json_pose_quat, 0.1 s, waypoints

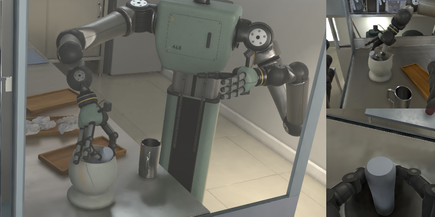R 750 -104 169, 35 53 -77, 88 -48 7, 33, tips 0 -26 144, 23 90 140, 0 24 146, -23 90 140. L 509 146 363, 62 -78 -7, -79 -61 -7, 126, tips 0 76 145, 23 -74 147, 0 -74 147, -23 -74 147. Camera 2089 330 915, -90 -19 -39, -25 96 12
{"right": {"position": [0.750, -0.104, 0.169], "rotation": [0.144, -0.802, -0.491, -0.307], "gripper": 0.033, "thumb": [0.000, -0.026, 0.144], "index": [0.023, 0.090, 0.140], "middle": [0.000, 0.024, 0.146], "ring": [-0.023, 0.090, 0.140]}, "left": {"position": [0.509, 0.146, 0.363], "rotation": [0.276, 0.647, -0.342, 0.623], "gripper": 0.126, "thumb": [0.000, 0.076, 0.145], "index": [0.023, -0.074, 0.147], "middle": [0.000, -0.074, 0.147], "ring": [-0.023, -0.074, 0.147]}}

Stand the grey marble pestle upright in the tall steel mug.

{"right": {"position": [0.750, -0.104, 0.171], "rotation": [0.146, -0.803, -0.489, -0.309], "gripper": 0.018, "thumb": [0.000, 0.005, 0.131], "middle": [0.000, -0.021, 0.121]}}
